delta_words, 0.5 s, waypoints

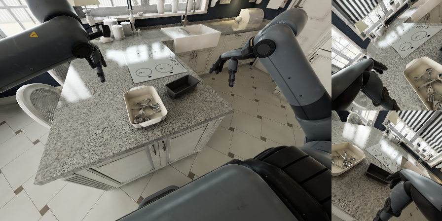R 249 276 437, 0 100 0, -38 0 92, 93, tips 17 -13 122, 29 106 124, 6 87 123, -17 93 122. L -260 238 414, 0 100 0, 38 0 -92, 96, tips 17 13 122, 29 -106 124, 6 -107 125, -18 -107 121. Camera 556, 0 76 65, 100 0 0

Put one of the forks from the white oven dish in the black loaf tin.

R close 22m500456453r503447446
